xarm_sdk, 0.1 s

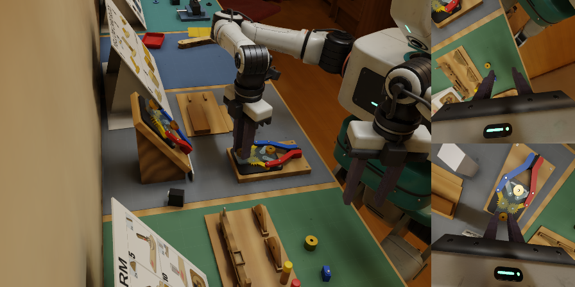R 365 -229 57, 0 0 -100, 4 100 0, 24. L 334 97 158, 0 0 -100, -78 62 0, 50. Base. Camera 883 331 700, -47 -61 -64, -81 58 5
right.set_servo_cartesian([365.1, -228.8, 57.4, -179.9, 0.0, 177.7])
right.set_gripper_position(157)
left.set_servo_cartesian([334.3, 97.0, 157.9, 179.8, 0.0, -128.5])
left.set_gripper_position(329)
base.move(0.0, 0.0, 0.0)

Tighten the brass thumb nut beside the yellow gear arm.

right.set_servo_cartesian([365.3, -229.1, 57.7, -179.9, 0.0, 157.7])
right.set_gripper_position(131)
